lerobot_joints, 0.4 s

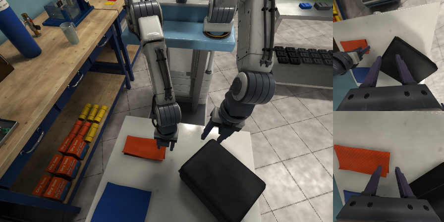R joints -23 69 58 -4 55 25, 806 25 898, 0 -7 -100, -2 100 -7, 40. L joints 4 47 76 11 58 -11, 808 185 1035, 1 -16 -99, 2 99 -16, 42. Torso joints 805. Camera 1071 99 1533, -57 -13 -81, -18 98 -3
{"right_j1.pos": -23.4, "right_j2.pos": 69.1, "right_j3.pos": 58.1, "right_j4.pos": -4.5, "right_j5.pos": 54.6, "right_j6.pos": 24.7, "right_grip.pos": 50, "left_j1.pos": 4.2, "left_j2.pos": 46.7, "left_j3.pos": 76.3, "left_j4.pos": 10.7, "left_j5.pos": 57.7, "left_j6.pos": -11.4, "left_grip.pos": 52, "t1.pos": 805.0}

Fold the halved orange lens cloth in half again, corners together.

{"right_j1.pos": -23.4, "right_j2.pos": 70.0, "right_j3.pos": 57.3, "right_j4.pos": -4.4, "right_j5.pos": 54.8, "right_j6.pos": 25.1, "right_grip.pos": 50, "left_j1.pos": 4.7, "left_j2.pos": 46.6, "left_j3.pos": 76.6, "left_j4.pos": 10.7, "left_j5.pos": 57.6, "left_j6.pos": -10.3, "left_grip.pos": 52, "t1.pos": 805.0}
